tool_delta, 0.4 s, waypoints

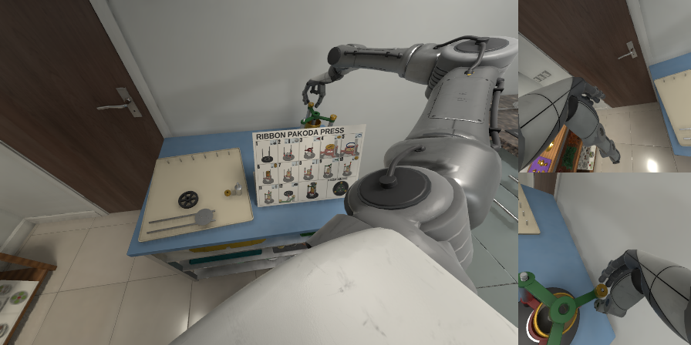R 248 419 769, 2 100 0, -71 1 71, 34, tips 14 26 134, 26 76 135, 7 76 135, -11 44 71. L -560 176 176, 0 100 0, 57 0 -82, 104, tips 9 10 133, 25 -112 135, 7 -113 135, -11 -113 131. Base. Head -35 50. Camera 641, 0 77 64, 100 0 0

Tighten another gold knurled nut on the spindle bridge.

R501501501499501444499t501502500i499498500m500499500r500500499 L500499500500500500500 B500500500 E500500
